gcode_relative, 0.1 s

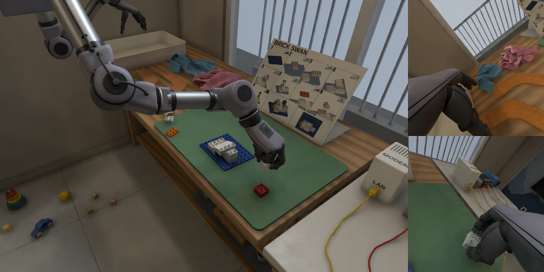R 405 -655 90, 0 0 -100, 37 -93 0, 26, tips 15 25 124, 22 66 125, 5 65 125, -12 41 57, -27 39 52. L 414 279 262, 0 0 -100, -100 0 0, 96, tips 15 12 123, 26 -105 124, 5 -106 125, -16 -106 122, -40 -102 103. Base. Camera -88 -1041 631, 46 66 -60, 82 -57 -1

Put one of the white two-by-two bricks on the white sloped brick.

T1 G91 G1 X-1.9 Y13.2 Z2.5 A0.0 B-0.1 C3.9 S11.0
